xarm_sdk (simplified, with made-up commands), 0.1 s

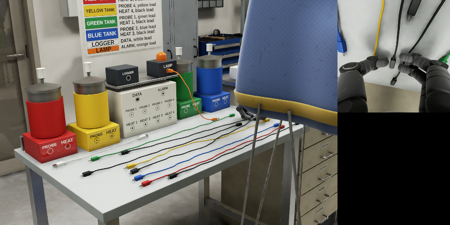R 556 -709 8, -2 -17 -99, 100 4 -3, 22, tips 0 -23 159, 15 22 160, -15 22 160. Base. Camera -270 896 575, 62 -73 -28, -77 -64 -3
arm.set_servo_cartesian([555.8, -709.5, 8.1, -178.5, 9.6, 92.7])
arm.set_gripper_position(124)
arm.move_thumb(0.0, -23.1, 158.7)
arm.move_index(15.2, 21.5, 160.0)
arm.move_middle(-15.2, 21.6, 159.9)
base.move(0.0, 0.0, 0.0)

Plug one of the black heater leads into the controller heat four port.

arm.set_servo_cartesian([555.8, -709.9, 7.6, -178.7, 9.6, 92.7])
arm.set_gripper_position(68)
arm.move_thumb(0.0, -17.1, 158.7)
arm.move_index(15.2, 16.5, 160.0)
arm.move_middle(-15.2, 16.6, 159.9)
